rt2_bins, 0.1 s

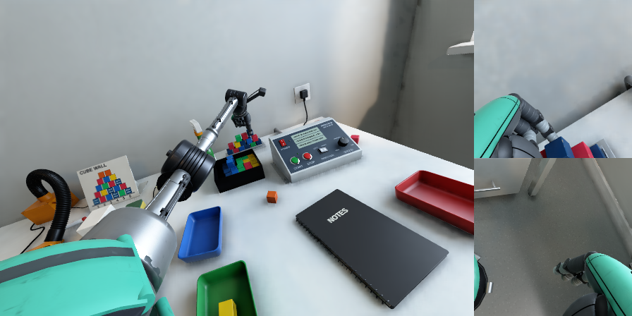R 168 -340 517, -33 0 -94, 94 0 -33, 96, tips 15 -12 123, 21 106 124, 4 106 125, -13 107 122, -28 104 102. L 735 616 837, 15 3 -99, -54 -83 -10, 11, tips 15 -28 124, 15 -63 125, 7 -45 63, -10 -42 56, -22 -42 51. Base. Head 48 15. Camera 232 69 1119, 51 72 -48, 69 -67 -27

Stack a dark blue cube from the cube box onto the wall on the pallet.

0 128 128 128 128 128 128 0 128 128 128 128 128 128 128 128 128 128 128 128 128 128 128 127 129 125 128 128 128 255 128 128 128 128 128 128 128 128 128 128 128 128 128 128 128 128 128 128 128 128
